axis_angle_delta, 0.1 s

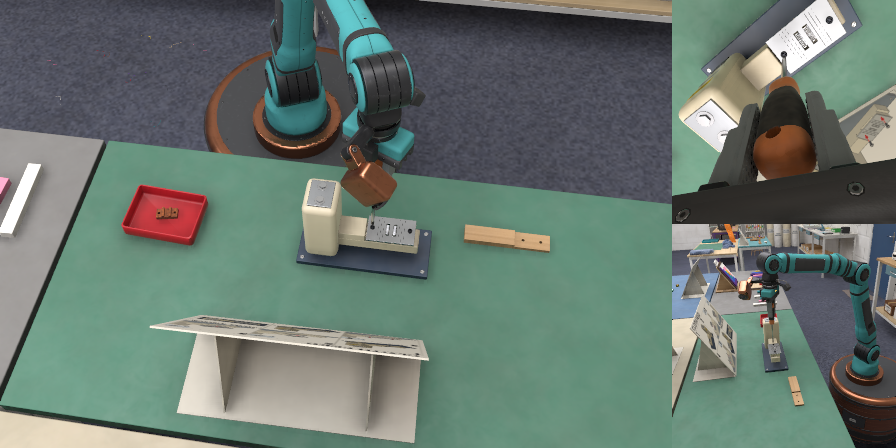R 722 291 249, 0 -1 -100, 43 90 -1, 33. Camera 1518 351 1295, -54 -9 -83, -14 99 -2

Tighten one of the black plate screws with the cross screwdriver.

position: 0.0 -0.2 0.0; rotation: 0.01 0.00 1.00 34.3; gripper: 0.1
